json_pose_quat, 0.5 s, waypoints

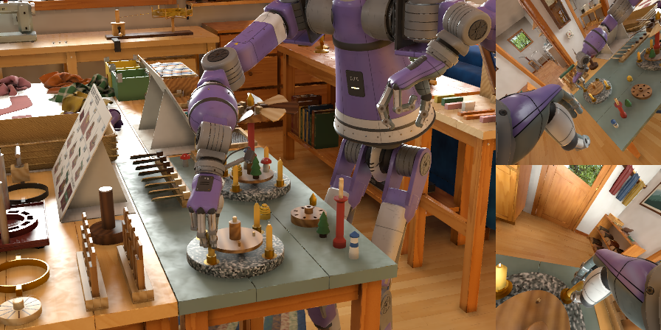R 633 35 75, 2 2 -100, 87 50 3, 10, tips 14 34 124, 24 59 126, 6 59 125, -10 43 56. L 360 326 327, 0 0 -100, -70 71 0, 44, tips 15 -17 124, 23 -76 125, 6 -76 126, -10 -40 66. Base. Camera 1581 1000 701, -70 -63 -32, -67 75 -2
{"right": {"position": [0.633, 0.035, 0.075], "rotation": [0.004, 0.500, 0.866, 0.017], "gripper": 0.010, "thumb": [0.014, 0.034, 0.124], "index": [0.024, 0.059, 0.126], "middle": [0.006, 0.059, 0.125], "ring": [-0.010, 0.043, 0.056]}, "left": {"position": [0.360, 0.326, 0.327], "rotation": [0.001, -0.381, 0.925, -0.001], "gripper": 0.044, "thumb": [0.015, -0.017, 0.124], "index": [0.023, -0.076, 0.125], "middle": [0.006, -0.076, 0.126], "ring": [-0.010, -0.040, 0.066]}, "base": [0.000, 0.000, 0.000]}

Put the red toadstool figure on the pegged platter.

{"right": {"position": [0.632, 0.035, 0.099], "gripper": 0.043, "thumb": [0.015, 0.017, 0.124], "index": [0.024, 0.077, 0.126], "middle": [0.006, 0.077, 0.125], "ring": [-0.010, 0.040, 0.065]}, "left": {"rotation": [0.002, -0.381, 0.925, -0.002], "index": [0.023, -0.076, 0.126], "ring": [-0.010, -0.040, 0.065]}}
